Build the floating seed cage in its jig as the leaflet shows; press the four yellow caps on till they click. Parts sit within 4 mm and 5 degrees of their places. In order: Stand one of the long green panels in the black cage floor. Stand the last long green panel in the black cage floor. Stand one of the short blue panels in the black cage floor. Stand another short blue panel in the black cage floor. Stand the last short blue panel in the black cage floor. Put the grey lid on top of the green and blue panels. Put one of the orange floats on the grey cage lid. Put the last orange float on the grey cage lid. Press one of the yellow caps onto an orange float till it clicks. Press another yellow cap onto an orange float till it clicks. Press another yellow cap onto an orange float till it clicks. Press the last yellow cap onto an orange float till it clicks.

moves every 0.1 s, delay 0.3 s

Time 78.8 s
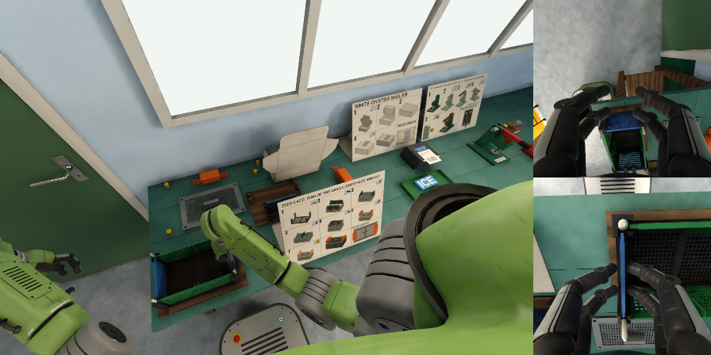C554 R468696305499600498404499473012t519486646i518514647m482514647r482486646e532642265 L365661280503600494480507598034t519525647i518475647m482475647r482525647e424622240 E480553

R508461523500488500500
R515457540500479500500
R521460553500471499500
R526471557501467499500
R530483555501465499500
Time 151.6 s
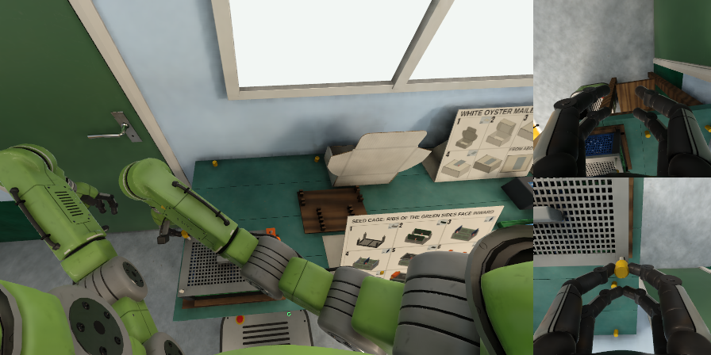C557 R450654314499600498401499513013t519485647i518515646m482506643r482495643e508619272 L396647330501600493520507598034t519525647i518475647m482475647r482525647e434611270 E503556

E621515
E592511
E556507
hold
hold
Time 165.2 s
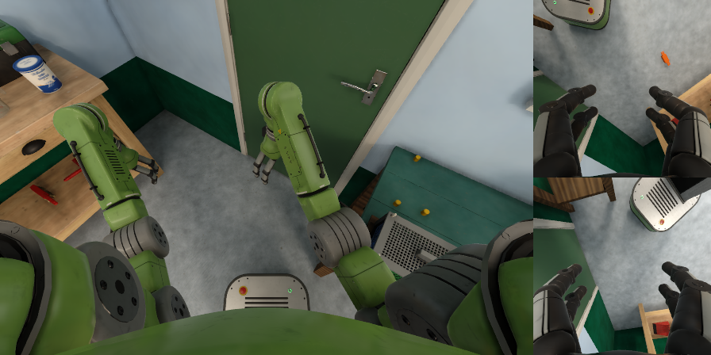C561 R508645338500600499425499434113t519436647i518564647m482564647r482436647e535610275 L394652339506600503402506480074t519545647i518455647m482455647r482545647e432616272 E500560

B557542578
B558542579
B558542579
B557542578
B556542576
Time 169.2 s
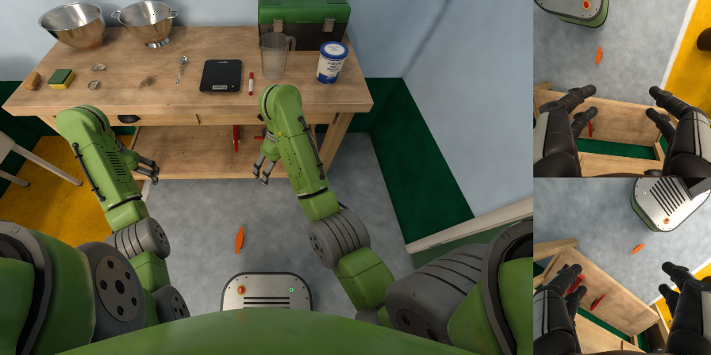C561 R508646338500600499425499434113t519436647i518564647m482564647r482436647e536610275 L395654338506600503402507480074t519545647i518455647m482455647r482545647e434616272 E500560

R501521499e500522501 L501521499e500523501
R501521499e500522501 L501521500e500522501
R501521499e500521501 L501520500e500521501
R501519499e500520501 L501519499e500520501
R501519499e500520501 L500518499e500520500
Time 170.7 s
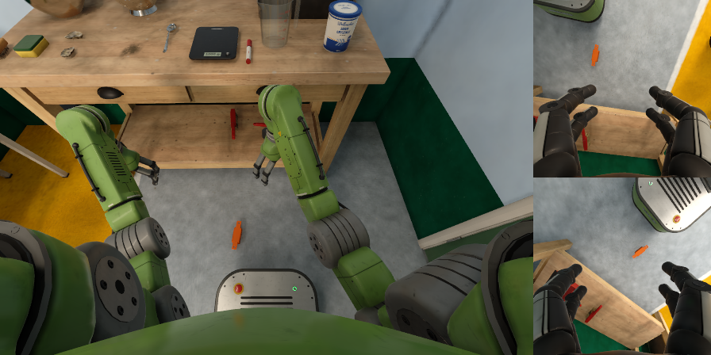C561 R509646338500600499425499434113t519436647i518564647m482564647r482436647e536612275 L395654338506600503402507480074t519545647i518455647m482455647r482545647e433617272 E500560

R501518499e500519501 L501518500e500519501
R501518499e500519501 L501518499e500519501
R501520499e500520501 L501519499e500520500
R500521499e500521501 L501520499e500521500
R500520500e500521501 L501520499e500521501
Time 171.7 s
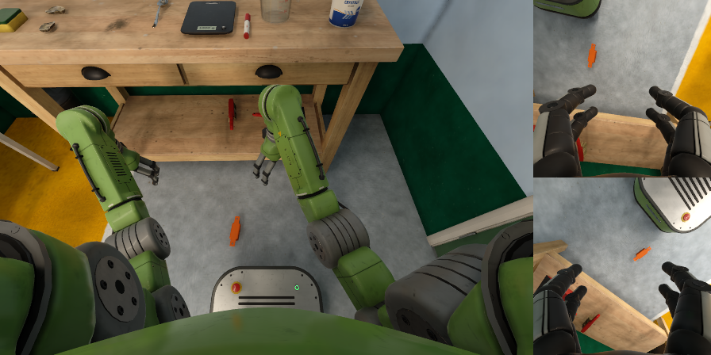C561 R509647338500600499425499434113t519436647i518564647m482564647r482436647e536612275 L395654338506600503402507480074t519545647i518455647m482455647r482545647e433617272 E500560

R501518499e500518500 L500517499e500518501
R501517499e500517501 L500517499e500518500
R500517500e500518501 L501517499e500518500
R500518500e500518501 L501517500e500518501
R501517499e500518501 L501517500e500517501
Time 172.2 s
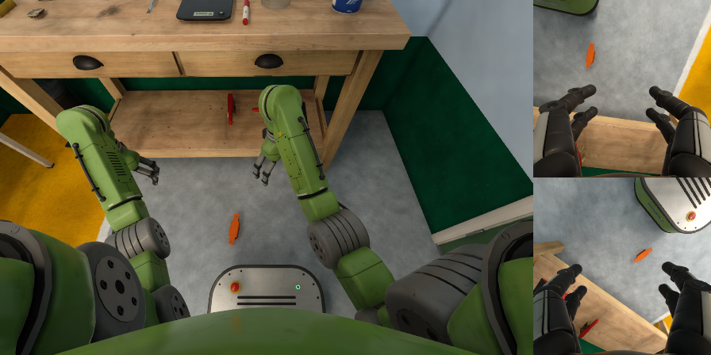C561 R509647338500600499425499434113t519436647i518564647m482564647r482436647e536612275 L395654338506600503402507480074t519545647i518455647m482455647r482545647e433617272 E500560

R501514499e500516500 L500514499e500516501
R501511499e500513500 L500511499e499514501
R500508499e500509501 L500507499e499510501
R500505499e499506500 L501504499e499506501
Le500502500
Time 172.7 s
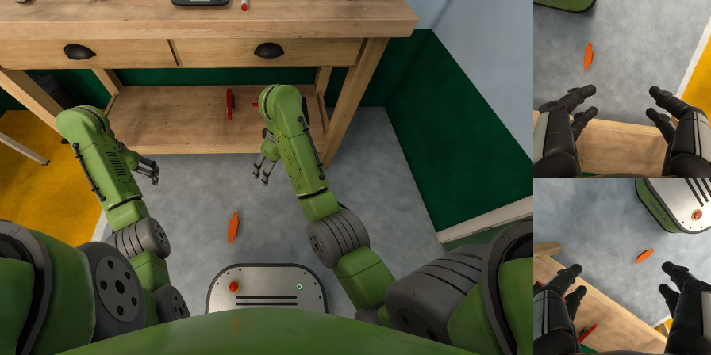C561 R509646338500600499425499434113t519436647i518564647m482564647r482436647e536612275 L395654338506600503402506480074t519545647i518455647m482455647r482545647e433617272 E500560

Re499501500 Le500501501
hold
hold
hold
R501500500 L501500500
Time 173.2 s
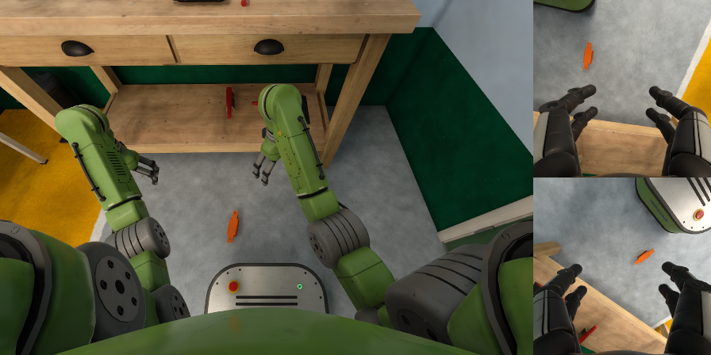C561 R508646338500600499425499434113t519436647i518564647m482564647r482436647e536612275 L395653338506600503402507480074t519545647i518455647m482455647r482545647e433617272 E500560

R501503500e500503500 L501504500e500504501
R501509499e500508500 L500509499e500510500
R501516499e500515500 L500515499e500516500
R500520499e500521501 L500519500e500520500
R500524500e500525501 L501524500e500524500
R500526500e500526500 L501525499e500525500
R501524499e500524500 L501523499e500524500
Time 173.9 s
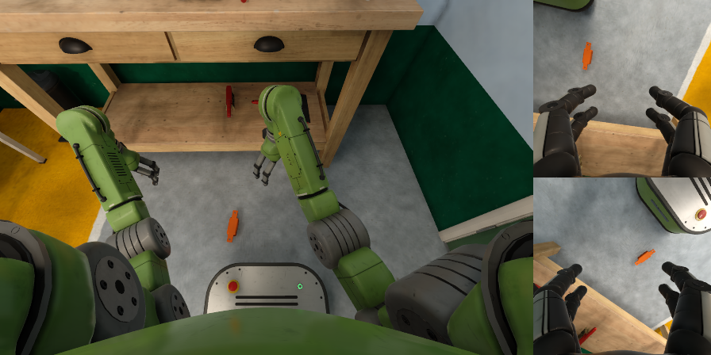C561 R509647338500600499425499434113t519436647i518564647m482564647r482436647e536612275 L395654339506600503402507480074t519545647i518455647m482455647r482545647e433618272 E500560

R501523499e500524500 L500523499e500524500
R501522499e500523501 L500522499e500523501
R500522499e500522501 L500521500e500522501
R500521500e500521501 L501520500e500521501
R501521500e500521501 L501520499e500521500
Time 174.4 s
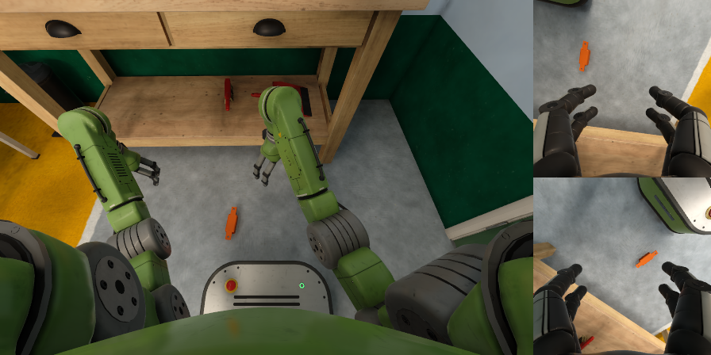C561 R509648338500600499425499434113t519436647i518564647m482564647r482436647e536614275 L395655338506600503402507480074t519545647i518455647m482455647r482545647e433620272 E500560

R501520499e500521500 L500520499e500522500
R501520499e500521500 L500520500e500521501
R500519500e500520501 L500519500e500520501
R500519500e500520501 L501519499e500520500
R500519499e500520501 L501518499e500520500
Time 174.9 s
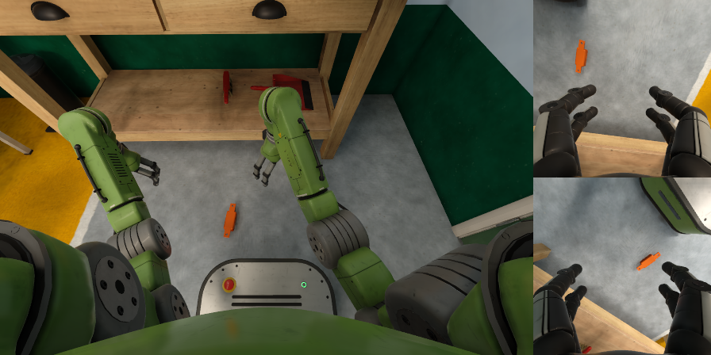C561 R509648338500600499425499434113t519436647i518564647m482564647r482436647e536614275 L395655339506600503402506480074t519545647i518455647m482455647r482545647e433620272 E500560

R501520499e500521500 L501519500e500520501
R501519499e500520500 L500518500e500520501
R500516500e500517501 L500516499e500518501
R500510500e499512502 L500510499e499513501
Re499506501 Le499506501
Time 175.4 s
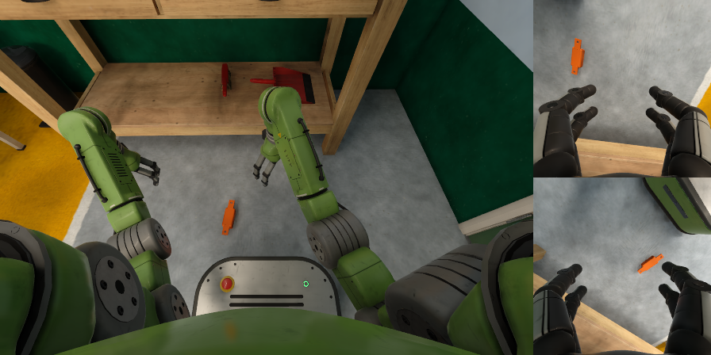C561 R509648338500600499425499434113t519436647i518564647m482564647r482436647e536614275 L395655339506600503402507480074t519545647i518455647m482455647r482545647e433620272 E500560

Re501502501 Le499502501
hold
hold
L501500500
hold
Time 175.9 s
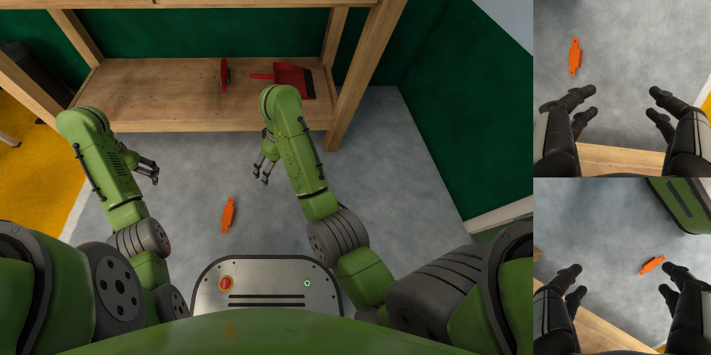C561 R509647338500600499425499434113t519436647i518564647m482564647r482436647e536612275 L395654338506600503402507480074t519545647i518455647m482455647r482545647e433618273 E500560

L502502500
L505505500500501500500
L514512499500502500500
L523520499500503500500
L529528499500504500500
L533533499500504500500
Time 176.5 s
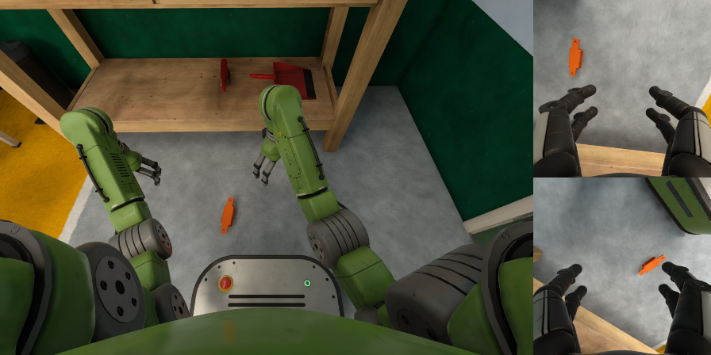C561 R509647338500600499425499434113t519436647i518564647m482564647r482436647e536612275 L399658339506600503402507482074t519545647i518455647m482455647r482545647e435621272 E500560

L535536499501504500500
L535538498501505500500
R500500499 L535541499500505500500
L534542500500505500500
L535543501501505500500
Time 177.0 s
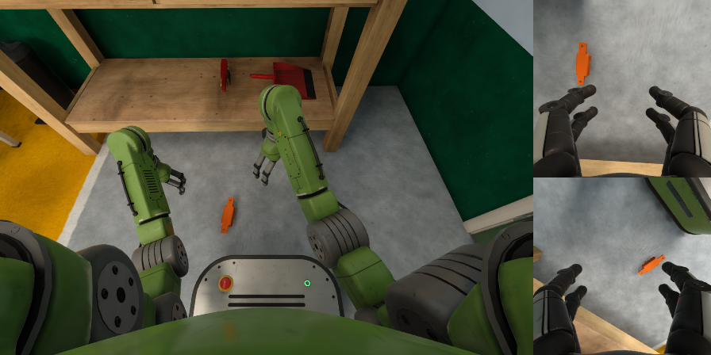C561 R509647338500600499425499434113t519436647i518564647m482564647r482436647e535612275 L415675338506600502401506489074t519545647i518455647m482455647r482545647e442632265 E500560

L536544501501504500500
L536546501501504499500
L535548500501505499500
L535549499501505500500
L535549499502505500500
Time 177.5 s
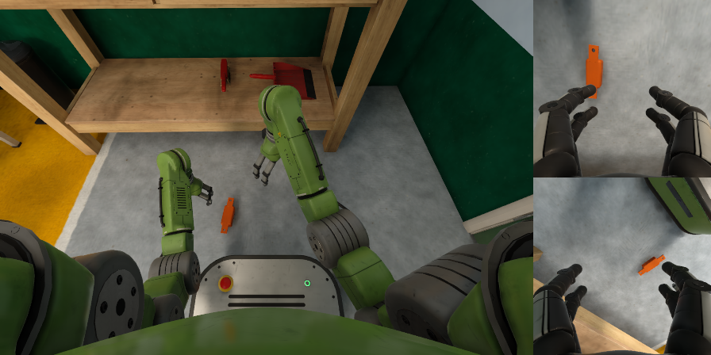C561 R508647338500600499425499434113t519436647i518564647m482564647r482436647e535612275 L437702339506600501400506498074t519545647i518455647m482455647r482545647e448640260 E500560

L532546499502504499500
L527541499501503499500
L518528499501502499500
L510514499501502500500
L504505500501501500500
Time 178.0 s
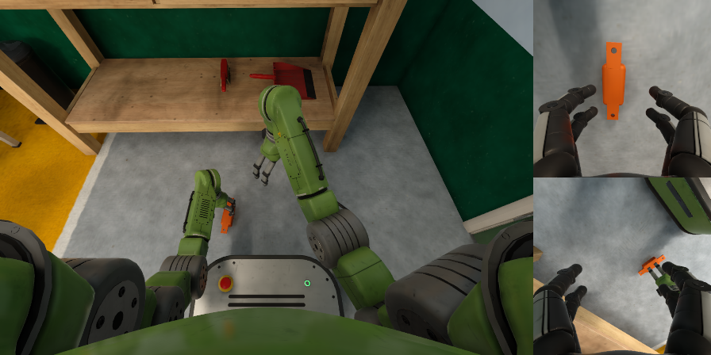C561 R508647338500600499425499434113t519436647i518564647m482564647r482436647e535612275 L454727338506600501400506506074t519545647i518455647m482455647r482545647e451643261 E500560

hold
hold
hold
hold
hold
hold
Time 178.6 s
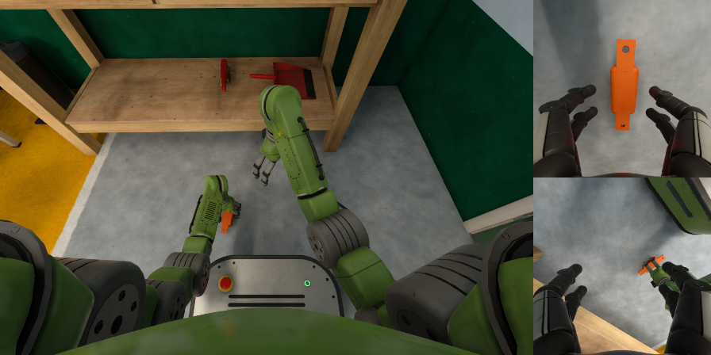C561 R508647338500600499425499434113t519436647i518564647m482564647r482436647e535612275 L455729338506600501400506507074t519545647i518455647m482455647r482545647e451644262 E500560

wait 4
L499499501
hold
hold
hold
L499502500
L498506500
L498512500500501500500
L499517500
L499520500
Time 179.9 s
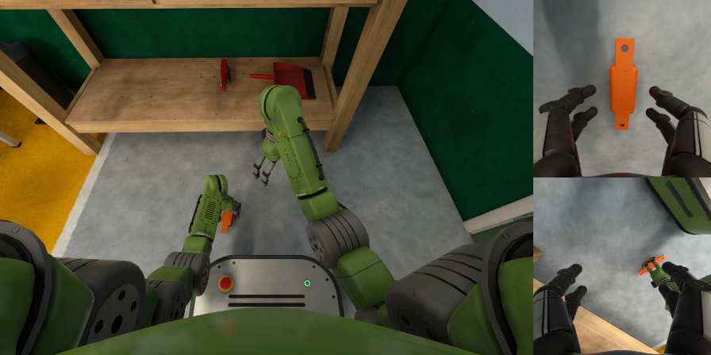C561 R508647338500600499425499434113t519436647i518564647m482564647r482436647e535612275 L454730338506600501400506507074t519545647i518455647m482455647r482545647e451644263 E500560

L499520500
L500514500
L500508500
L500503501
L500501500
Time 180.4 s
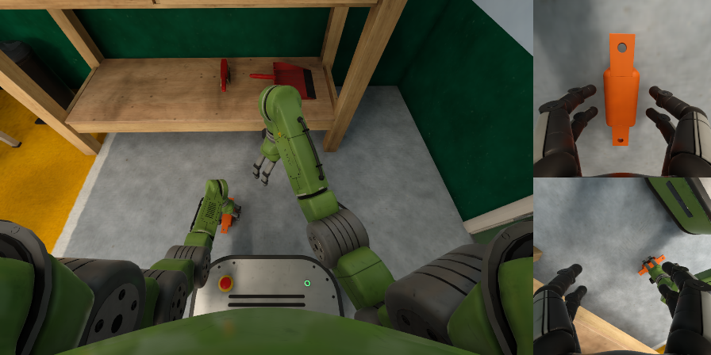C561 R508647338500600499425499434113t519436647i518564647m482564647r482436647e535612275 L454740338506600501401506508074t519545647i518455647m482455647r482545647e451643267 E500560

hold
hold
Lt500497500i500502500m500502500r500497500
Lt500492500i500508500m500508500r500492500
Lt500488500i500511500m500511500r500488500
Lt500488500i500512500m500512500r500488500
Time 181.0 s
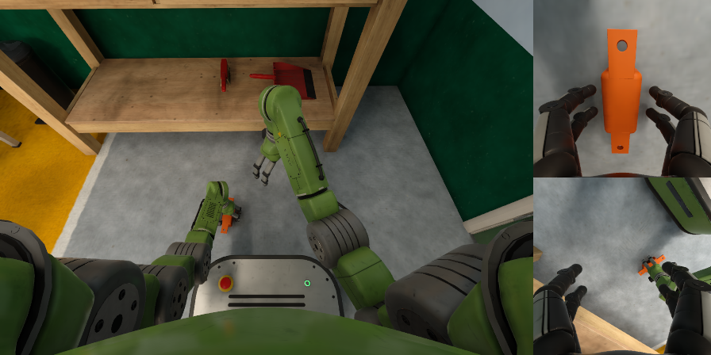C561 R508647338500600499425499434113t519436647i518564647m482564647r482436647e535612275 L454741339506600501401506508074t519545647i518455647m482455647r482545647e451643268 E500560

Lt500488500i500512500m500512500r500488500
Lt500497499i500505499m500505499r500496499
Lt500489497i500516496m500516496r500485496
Lt500480493i500529490m500528490r500473491
L500498500t500473491i500536485m500536486r500464486
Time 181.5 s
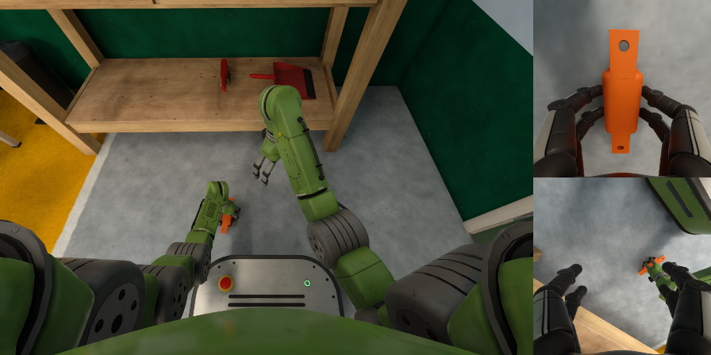C561 R508647338500600499425499434113t519436647i518564647m482564647r482436647e535612275 L454741339506600501401506508047t519531647i518468647m482468647r482531647e451643268 E500560

L499494500i500535486r500465487
L499489500t500475491
L497478501
L495466502
L494461502
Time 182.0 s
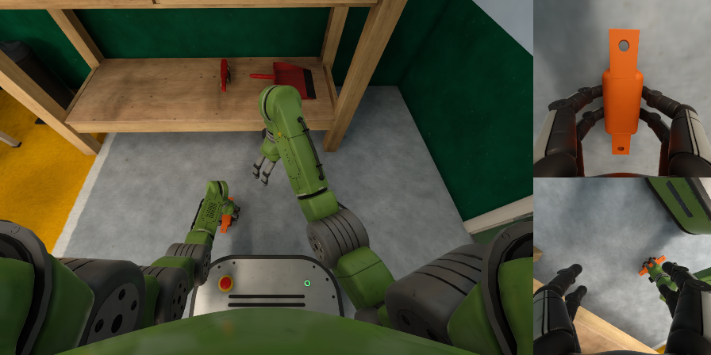C561 R508647338500600499425499434113t519436647i518564647m482564647r482436647e535612275 L454739338506600501401506508043t519529646i518470646m482470646r482529646e451643266 E500560

L494461503500500500500
L495461503
L495462502
L497472501
L498483500
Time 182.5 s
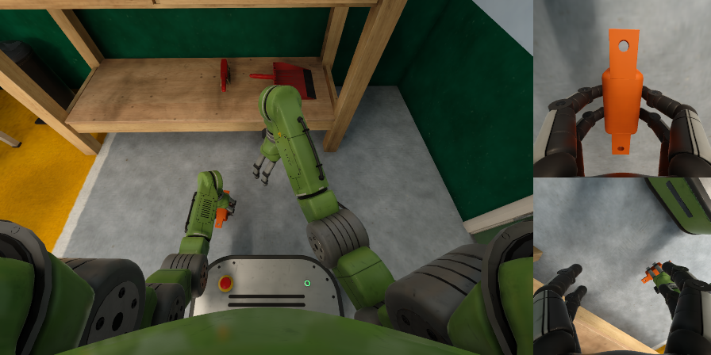C561 R508647338500600499425499434113t519436647i518564647m482564647r482436647e535612275 L451718340507600502401506508043t519529646i518470646m482470646r482529646e450643260 E500560

L499492500
hold
hold
hold
hold
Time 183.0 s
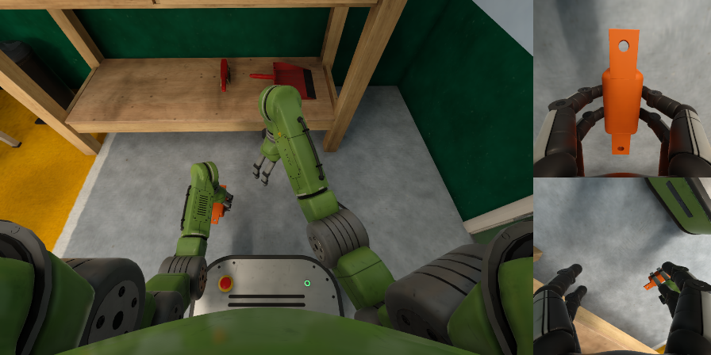C561 R508647338500600499425499434113t519436647i518564647m482564647r482436647e535612275 L450711340507600502401506508043t519529646i518470646m482470646r482529646e450642260 E500560

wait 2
L497500500500500502500
L492501500500501504500
L479502501500502511500
L465501502501504518500
L453497504501506524500
L445492504500507528500
